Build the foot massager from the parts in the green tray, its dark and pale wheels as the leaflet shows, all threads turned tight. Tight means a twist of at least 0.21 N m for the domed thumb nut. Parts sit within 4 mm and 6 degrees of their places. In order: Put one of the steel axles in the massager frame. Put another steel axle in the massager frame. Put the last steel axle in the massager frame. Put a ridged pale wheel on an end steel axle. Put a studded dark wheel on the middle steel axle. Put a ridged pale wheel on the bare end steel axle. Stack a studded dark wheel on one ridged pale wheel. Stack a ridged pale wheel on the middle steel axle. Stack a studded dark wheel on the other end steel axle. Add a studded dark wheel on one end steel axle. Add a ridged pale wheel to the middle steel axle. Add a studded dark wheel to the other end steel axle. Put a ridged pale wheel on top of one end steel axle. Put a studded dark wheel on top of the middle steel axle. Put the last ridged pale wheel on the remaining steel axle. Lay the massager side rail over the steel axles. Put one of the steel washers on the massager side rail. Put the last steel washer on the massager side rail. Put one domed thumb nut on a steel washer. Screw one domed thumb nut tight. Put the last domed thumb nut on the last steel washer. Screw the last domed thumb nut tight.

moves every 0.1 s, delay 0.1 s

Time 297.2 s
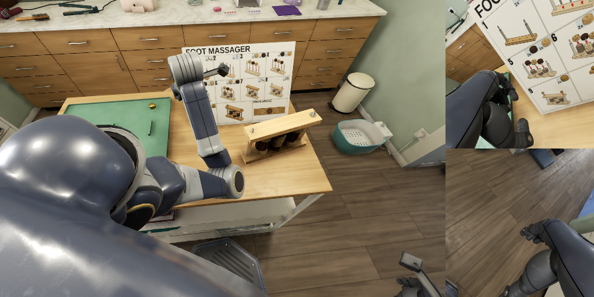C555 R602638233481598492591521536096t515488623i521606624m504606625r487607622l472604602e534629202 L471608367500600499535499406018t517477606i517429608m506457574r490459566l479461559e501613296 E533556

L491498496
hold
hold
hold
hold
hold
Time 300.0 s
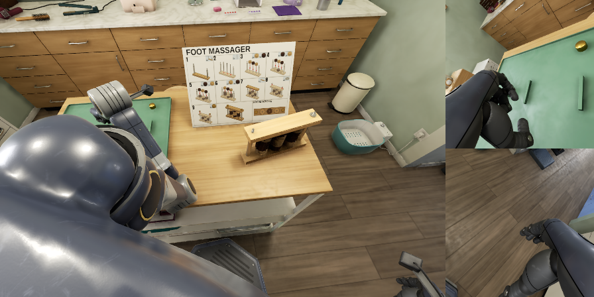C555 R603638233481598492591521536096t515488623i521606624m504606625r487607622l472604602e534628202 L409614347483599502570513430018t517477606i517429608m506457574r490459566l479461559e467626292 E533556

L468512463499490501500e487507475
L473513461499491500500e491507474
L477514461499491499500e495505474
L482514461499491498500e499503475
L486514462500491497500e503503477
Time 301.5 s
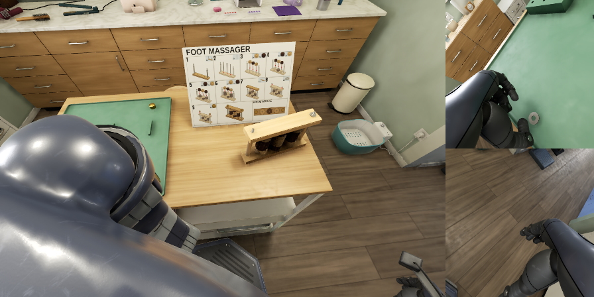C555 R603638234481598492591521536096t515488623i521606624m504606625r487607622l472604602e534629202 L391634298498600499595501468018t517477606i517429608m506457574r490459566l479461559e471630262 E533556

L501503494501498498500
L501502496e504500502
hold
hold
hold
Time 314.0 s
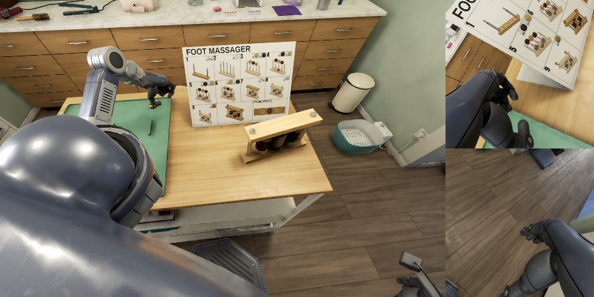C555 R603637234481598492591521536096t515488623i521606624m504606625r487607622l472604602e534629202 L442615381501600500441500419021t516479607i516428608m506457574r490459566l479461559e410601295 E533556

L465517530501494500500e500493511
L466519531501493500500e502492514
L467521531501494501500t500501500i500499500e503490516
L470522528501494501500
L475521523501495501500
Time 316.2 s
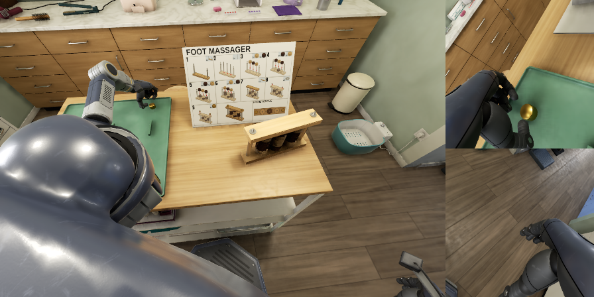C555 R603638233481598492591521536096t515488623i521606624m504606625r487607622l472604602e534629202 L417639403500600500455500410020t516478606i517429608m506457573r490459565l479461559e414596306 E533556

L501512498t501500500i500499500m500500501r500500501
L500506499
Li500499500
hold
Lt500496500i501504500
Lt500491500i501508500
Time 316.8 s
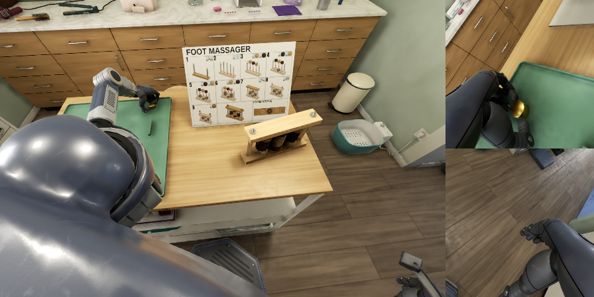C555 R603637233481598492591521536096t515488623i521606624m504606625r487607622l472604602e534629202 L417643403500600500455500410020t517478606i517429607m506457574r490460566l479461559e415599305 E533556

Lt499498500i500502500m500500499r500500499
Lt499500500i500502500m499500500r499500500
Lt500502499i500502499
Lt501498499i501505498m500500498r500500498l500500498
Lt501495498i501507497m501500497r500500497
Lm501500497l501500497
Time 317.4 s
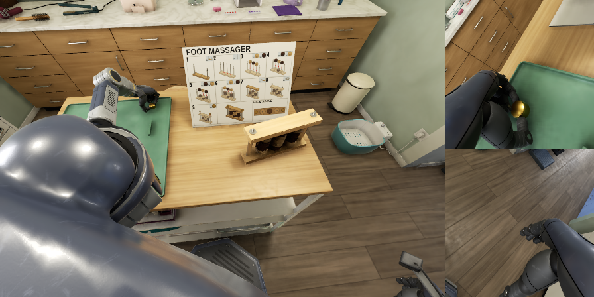C555 R603637233481598492591521536096t515488623i521606624m504606625r487607622l472604602e534629202 L417643403500600500455500410014t517475606i518434607m506457574r490460566l479461559e415598305 E533556

Lt500494498i501507498m500500497r500500497
Lt500494499m500500497r500500497l501499497
Lm500500497
Lm500500497r500500497l500500498
Lm500500497l500500498
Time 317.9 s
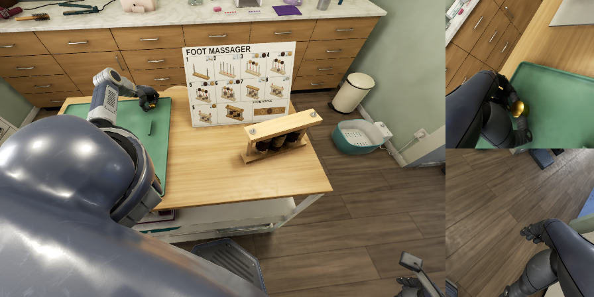C555 R603637233481598492591521536096t515488623i521606624m504606625r487607622l472604602e534629202 L417643403500600500455500410011t517472606i517435608m506457569r490460561l479460555e415599305 E533556

L500497499
L500492499m500500497r500499498l500499498
L502486497
L508477491e493497494
L515469485m500499499r500499498l500499499e491499489
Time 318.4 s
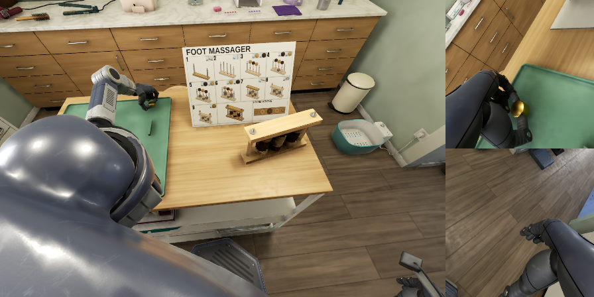C555 R603637233481598492591521536096t515488623i521606624m504606625r487607622l472604602e534629202 L417640403500600501455500410011t517472606i517435608m506457564r490459558l479460552e415598305 E533556

L523466479e493503487
L529467474e495506486
L531469473m500499499r499498499e497506488
L532472472e498505490
L533474471e499504492
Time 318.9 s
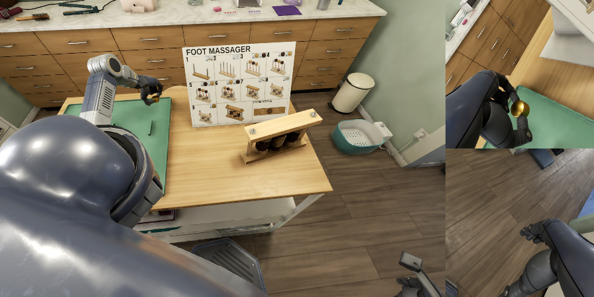C555 R603638233481598492591521536096t515488623i521606624m504606625r487607622l472604602e534629202 L430623392499600501456501410012t517472606i517435608m506455563r490458556l478459551e411600298 E533556

L535475470499500499500e500503494
L536476470e500502497
L537478470e501501501
L538480471e502500504
L540481472e503498508
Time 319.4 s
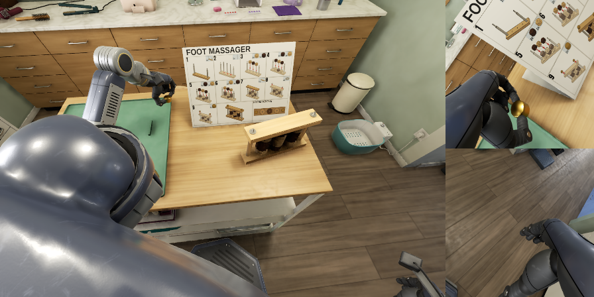C555 R603638233481598492591521536096t515488623i521606624m504606625r487607622l472604602e534629202 L449610376500600501456501410012t517472606i517435608m506455562r490457556l478458551e411602295 E533556

L541483474
L542485474
L543487475
L544489476e510492523
L544490476e512490526
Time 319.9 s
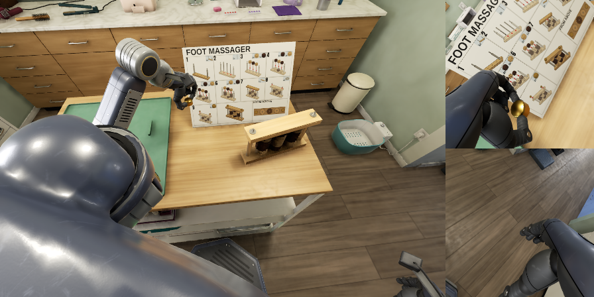C555 R603638234481598492591521536096t515488623i521606624m504606625r487607622l472604602e534629202 L473602362500600500456500410012t517472606i517435608m506455562r490457556l478458551e415601302 E533556

L544491475e517490529
L544492475e520487531
L545494475e518478533
L545495476e518469534
L544497476e520463534
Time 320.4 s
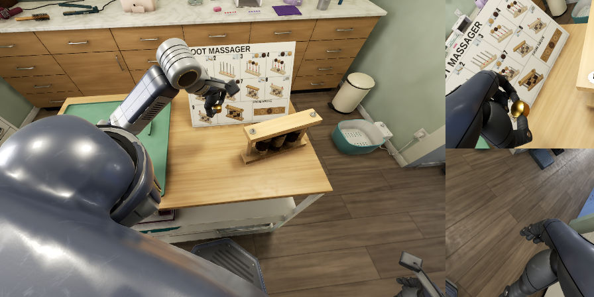C555 R603637233481598492591521536096t515488623i521606624m504606625r487607622l472604602e534629202 L497597349500600500456500410012t517472606i517435608m506455562r490457556l478458551e423593318 E533556

L540501477e524469529
L535505479e529483522
L525505485e526494513
L515504491e516499507
L506502495
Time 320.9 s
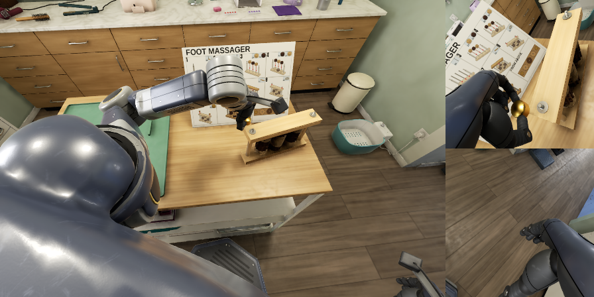C555 R602638233481598492591521536096t515488623i521606624m504606625r487607622l472604602e533628202 L517599338499600500456500410012t517472606i517435608m506455562r490457556l478458551e437580333 E533556

hold
hold
hold
hold
hold
hold
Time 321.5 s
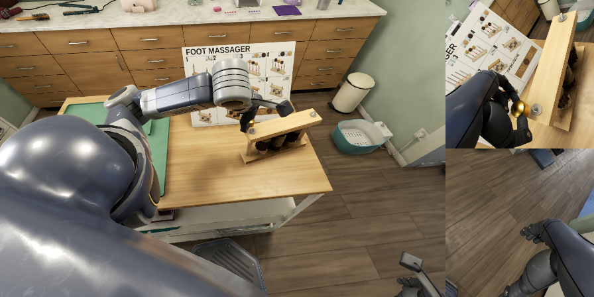C555 R602637233481598492591521536096t515488623i521606624m504606625r487607622l472604602e534629202 L519599337500600500456500410012t517472606i517435608m506455562r490457556l478458551e438580333 E533556

L499500500
hold
hold
hold
L504501497
L508503494
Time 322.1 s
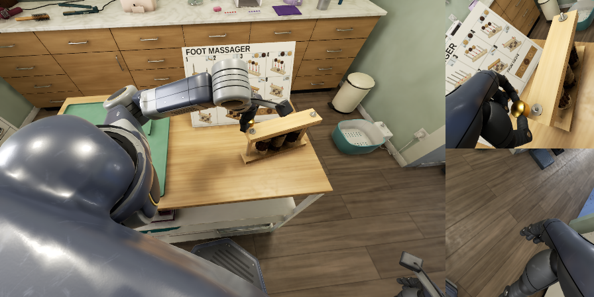C555 R603637233481598492591521536096t515488623i521606624m504606625r487607622l472604602e534629202 L519599337500600500456500410012t517472606i517435608m506455562r490457556l478458551e438580333 E533556

L508504494
L505505496
L502505497
L500505498t499495498i502508497
L500505499
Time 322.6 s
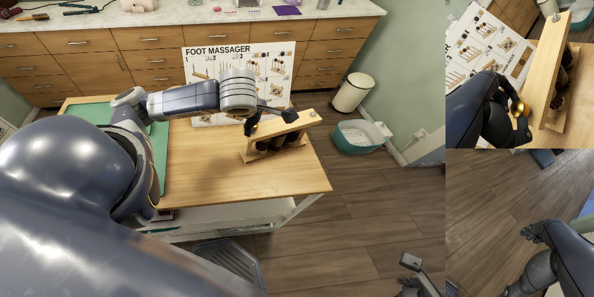C555 R602637233481598492591521536096t515488623i521606624m504606625r487607622l472604602e534629202 L522602336500600500456500410012t517472606i517435608m506455562r490457556l478458551e441581334 E533556

L500505499
L500503499
hold
hold
L500499499500507500500
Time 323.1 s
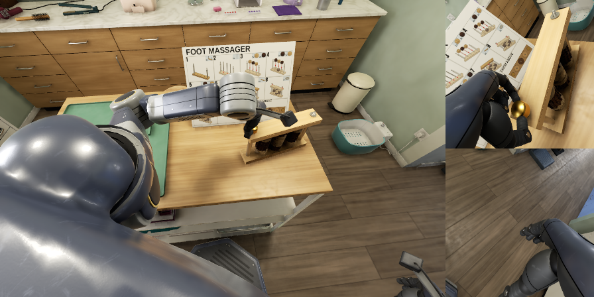C555 R603637233481598492591521536096t515488623i521606624m504606625r487607622l472604602e534629202 L522604336500600500456500410012t517472607i518435608m506455562r490457556l478458551e441582333 E533556

L500499499500517500500
L500500499500532500500e470502486
L500500499500546500500
L500500499500550500500
L500500499499550500500
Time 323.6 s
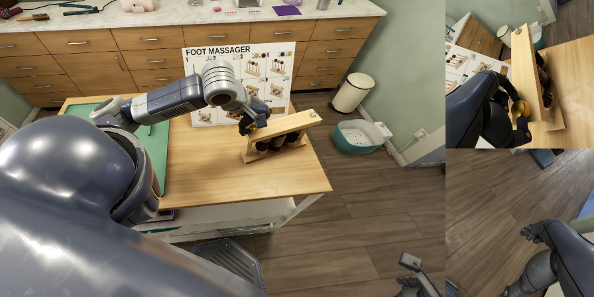C555 R603638233481598492591521536096t515488623i521606624m504606625r487607622l472604602e534628202 L523605336500600500420500440012t517472607i518435608m506455562r490457556l478458551e430584327 E533556

L500500499499550500500
L500500499500551500500
L500500499500552500500
L500500499500552500500
L500500499500552501500e535486520
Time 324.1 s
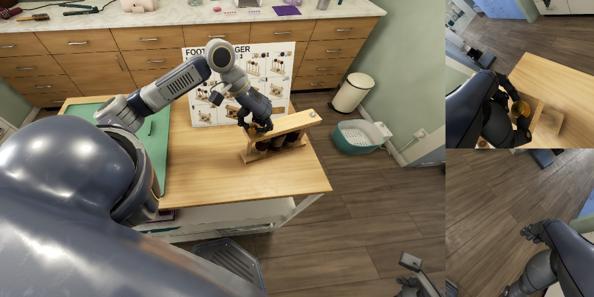C555 R603638233481598492591521536096t515488623i521606624m504606625r487607622l472604602e533628202 L523605336500600500409500541012t517472607i518435608m506455562r490457556l478458551e432584329 E533556

L500500499500552501500
L500500498500553501500e539471520
L500500498500551501500e534454519
L499500499500541501500e529453514
L499500499501528501500t500496498i500506497e523466508
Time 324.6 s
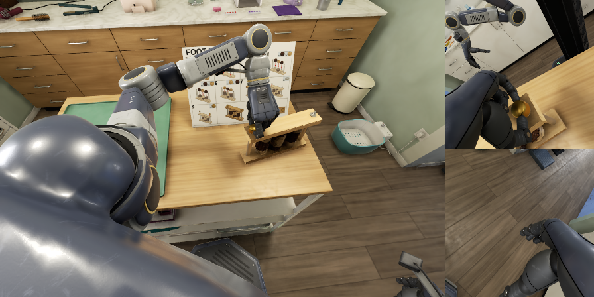C555 R602638233481598492591521536096t515488623i521606624m504606625r487607622l472604602e533629202 L524605335501600500482500598012t517472607i518435608m506455562r490457556l478458551e450570339 E533556

L499499500501515501500t500498499i500502499
Lt500501500i500499500
L499500500500501501500t499502500i500498500
L499500499t499504500i500498500
Lt499505500i500497500
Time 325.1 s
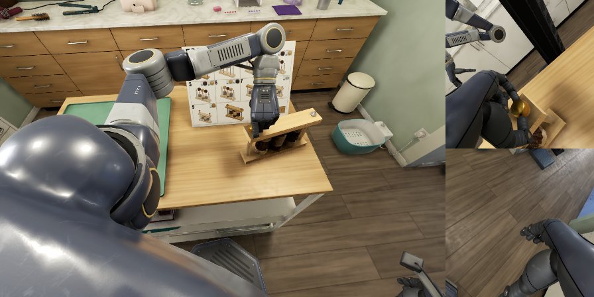C555 R602637233481598492591521536096t515488623i521606624m504606625r487607622l472604602e534629202 L524604336501600500501500600014t517473607i518433608m506455562r490457556l478458551e456561341 E533556

Lt500503500i500496500m500501505r500501502l501502502
Li499497500m500501506r500502506l501502505
Lm500500506r500502504l500501504
L500499499500493500500m500500506r501503504l500501503e496496500
L500499499500484500500m500500505r501502504l500500502
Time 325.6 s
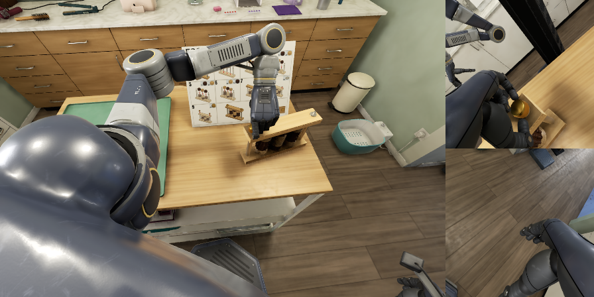C555 R602637233481598492591521536096t515488623i521606624m504606625r487607622l472604602e534629202 L524604335500600500501500600020t517477607i517428608m506456568r490459560l479460555e456561341 E533556

L499499499501470500500m500501504
L499500499500456500500m500501503r500500502l501500502e458508491
L498499500500450499500r499499502l501500503
L498499501500449499500m500500501l500500502e453500484
L499499500500449499500l500500502
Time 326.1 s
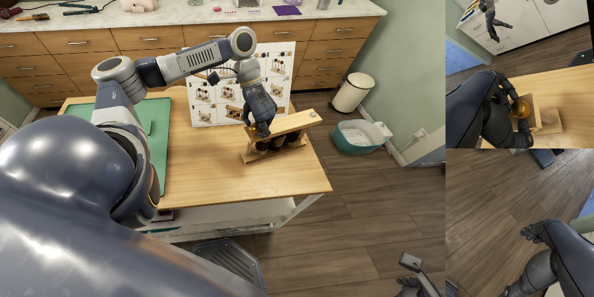C555 R602638233481598492591521536096t515488623i521606624m504606625r487607622l472604602e533628202 L524605336500600500434499575019t517477607i517428608m506457574r490460565l479461559e439563337 E533556

L499499499500449500500e462488482
L499499499500453500500
L499499499501458499500e479465487
L499499499501461499500
L499499498500463499500
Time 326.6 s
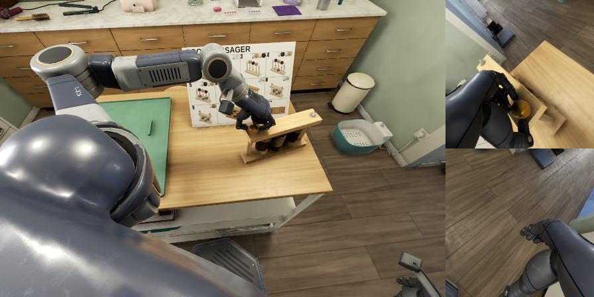C555 R603638233481598492591521536096t515488623i521606624m504606625r487607622l472604602e534628202 L523605336499600501400499495020t517477607i517428608m506457575r490460566l479461560e421553329 E533556

L499500498499465499500e505485500
L499500498499464500500e510507507
L500499499500461500500e519511514
L500499499501458500500
L500499499501454500500e544491521
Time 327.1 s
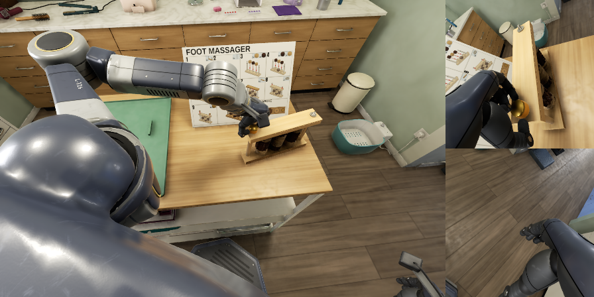C555 R603638233481598492591521536096t515488623i521606624m504606625r487607622l472604602e534629202 L523605336500600499428500431020t517477607i517428608m506457575r490460566l479461560e424548330 E533556

L500499498500452500500
L500499498500460501500
L499499499501472501500e537495509
L499499499501485501500
L499499498500494501500
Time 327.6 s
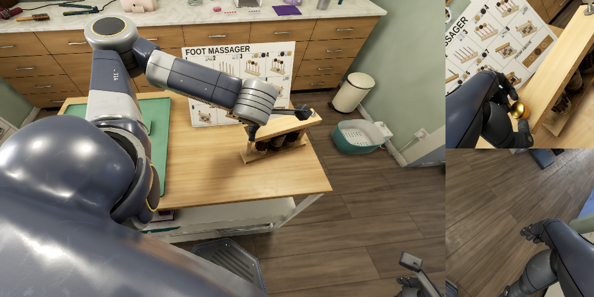C555 R602638233481598492591521536096t515488623i521606624m504606625r487607622l472604602e533629202 L522605336501600501489501401020t517477607i517428608m506457575r490460566l479461560e446544339 E533556

L499500499
L499500499
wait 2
Lt501495500i501505500
hold
Li500505500
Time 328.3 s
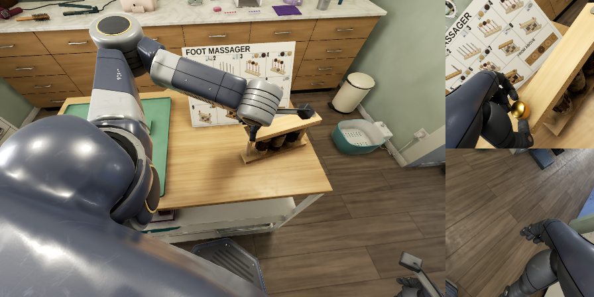C555 R602638233481598492591521536096t515488623i521606624m504606625r487607622l472604602e534628202 L522605336500600500492500400019t517477607i517428608m506457575r490460566l479461560e449544339 E533556

Lt499502500i500505500
Lt499502499i500501499
Lt500499498i501503498m500500499r500500499l500500499
Lt500495498i501505497m500500497r500500497l500500497
Lt501494498i501506497l501500497
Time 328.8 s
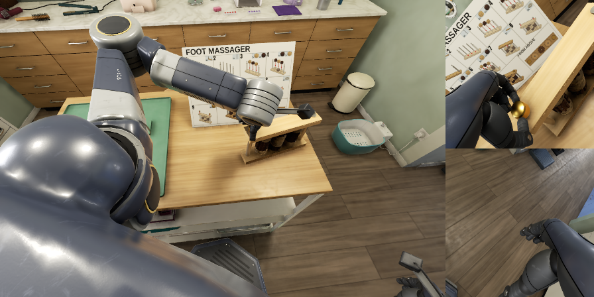C555 R602638233481598492591521536096t515488623i521606624m504606625r487607622l472604602e534629202 L522605336500600500492500400014t517475606i518434608m506457574r490460566l479461560e449544339 E533556

L500499499500504500500m500500497r500500497
L500499499500511500500t501494499i501508498m500500497r500500497l501499498
L500499499500523500500m500500497l501500498
L500499500500538500500m500500497r500500497l500500498e454503486
L500500500500545500500i501508497m500500497r500499497l500500498
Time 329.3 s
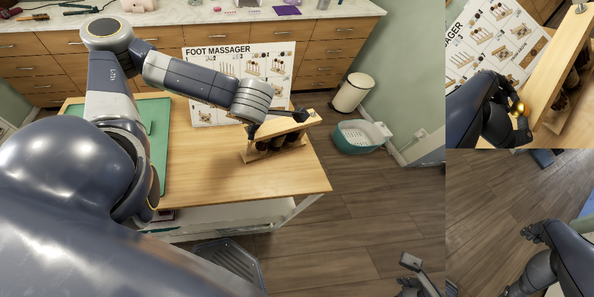C555 R602638233481598492591521536096t515488623i521606624m504606625r487607622l472604602e534628202 L522605336500600500479500402011t518473606i518435608m507457570r490460562l479460556e442545338 E533556

L500500499500544500500e456501480
L500500499499541500500t499494497m500500497r500499498l500499498e467497481
L500500499499538500500
L501500499500537499500m500500497r500499498l500499498
L501500499500537499500
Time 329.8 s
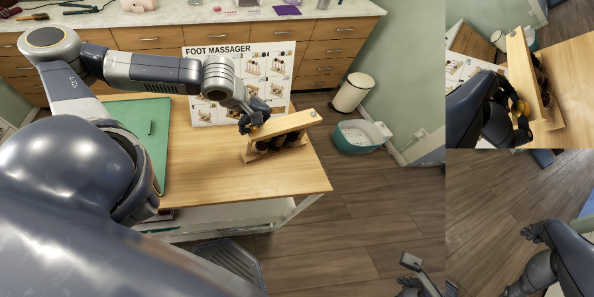C555 R602637233481598492591521536096t515488623i521606624m504606625r487607622l472604602e534629202 L523604336499600500412499453011t518472606i517435608m507456565r490459558l478459553e422545328 E533556

L501499499500538499500e501533503
L501500499500539500500m500498499r500499499l500499499e511545507
L501500499500542500500
L501500499500547501500
L501500498501551501500
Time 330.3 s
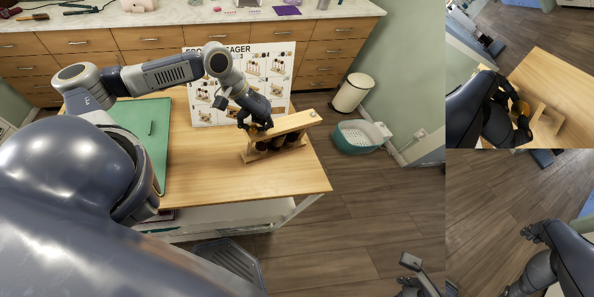C555 R603637233481598492591521536096t515488623i521606624m504606625r487607622l472604602e534629202 L523605336500600500403500525012t518472606i517435608m507455563r490458556l478458551e424564330 E533556

L500500498501552500500e542502518
L500500498500552501500e546488518
L500500498500552501500t498495498r499499500e550484516
L500500498501546501500
L500500498501534500500e533492506
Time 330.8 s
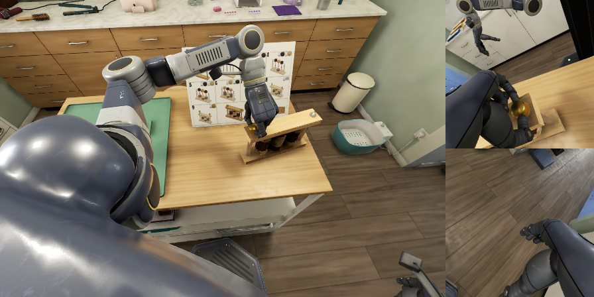C555 R602638233481598492591521536096t515488623i521606624m504606625r487607622l472604602e533628202 L524605335500600499467501594012t518472606i517435608m507455563r490458556l478458551e447563339 E533556

L499500499500521500500t499497499i501505498e519490503
L499499499501509501500t500499500i500501500
L500500499501502501500t501501500i500499500r501500500
Lt500503500i500498500
Lt500504501i500496500
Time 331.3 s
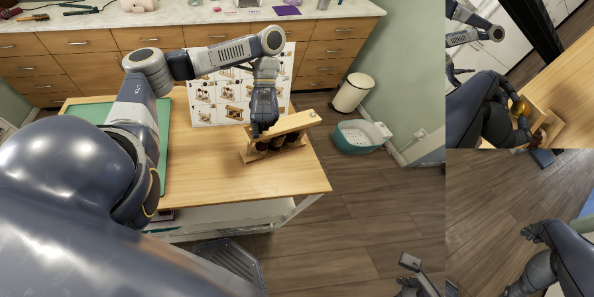C555 R602638233481598492591521536096t515488623i521606624m504606625r487607622l472604602e533628202 L524605335500600500502500600013t518473607i517434609m507455563r490457556l478458551e456560341 E533556

Lt499506500i499494499m500501502r500501502l500501501
Lt499503499i499496499m500502506r500502503l500502504
L499499499t499501499m500502507r500503504l501503504
L499499499500497500500m500501507r500501506l501501505
L499499499500489500500m500500506
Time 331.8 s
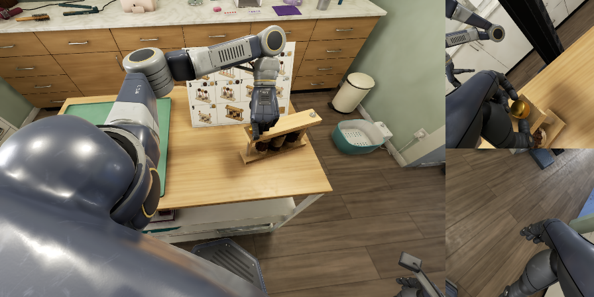C555 R602638233481598492591521536096t515488623i521606624m504606625r487607622l472604602e533628202 L524605335500600500502500600020t517478606i517428608m507457568r491459559l478460554e456560341 E533556

L500500499500477500500r500501503l500500503e478501497
L499500500500462500500r500500502
L498499501501451500500r500500502l500500502e454505489
L498499501501448499500e451501485
L499499500500448499500m500500501r499500502
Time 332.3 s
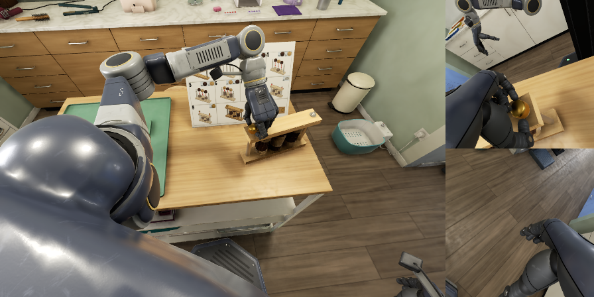C555 R602638233481598492591521536096t515488623i521606624m504606625r487607622l472604602e533628202 L523605336499600500449499586020t517478606i517428608m507457574r491460564l478461558e441561338 E533556

L499499500500447499500e459492481
L499499499500450499500l501501501
L499499499501456499500e476465485
L500499499501460499500
L499499498500463500500
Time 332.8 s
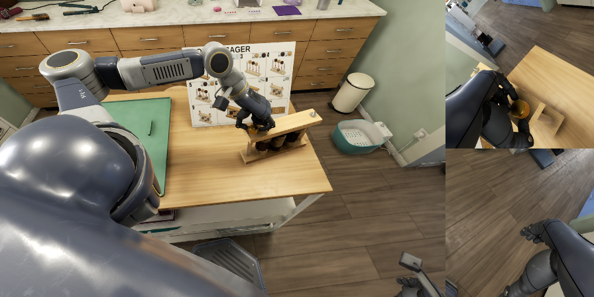C555 R603637233481598492591521536096t515488623i521606624m504606625r487607622l472604602e534629202 L523605336499600500400499508020t517478606i517428608m507457575r490460566l479461560e421552329 E533556

L499499498500465500500e501475497
L499500498500466500500e506499504
L500500498500464500500e513508511
L500499499500461499500
L500499499500458499500
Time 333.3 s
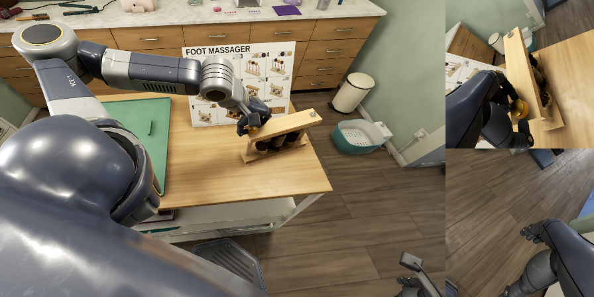C555 R603637233481598492591521536096t515488623i521606624m504606625r487607622l472604602e534629202 L522605336499600500418499443020t517478606i517428608m507457575r490460566l479461560e423544329 E533556

L500499499500454500500e549492520
L500499499500452501500
L500499499501460501500
L499500498501472501500e537498508
L498500498500486501500
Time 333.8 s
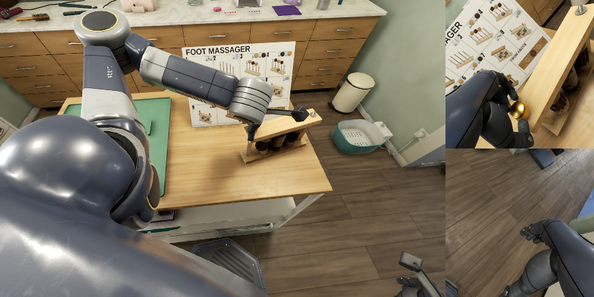C555 R602638233481598492591521536096t515488623i521606624m504606625r487607622l472604602e533629202 L522605336501600500485500401020t517478606i517428608m507457575r490460566l479461560e446542338 E533556

L499499498500496501500
hold
hold
Lt500496500i500504500
Lt500495500i501510500
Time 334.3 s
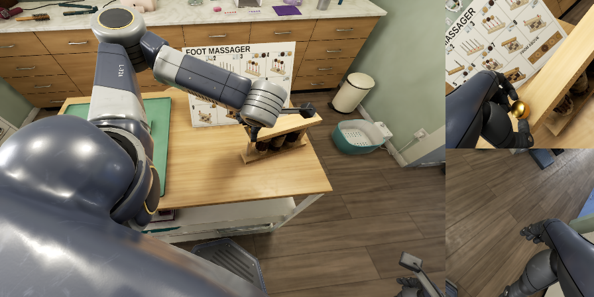C555 R602638233481598492591521536096t515488623i521606624m504606625r487607622l472604602e534628202 L522605335500600500498500400020t517478606i517428608m507457575r490460566l479461560e451541339 E533556

L499500499i500505500
Li500505500
Lt500501499i501501499
Lt500499499i501504498m500500498r500500498l500499498
Lt500496498i501506497m500500497r500500497l501500497
Lt500495498i501507497m500500497l501500497
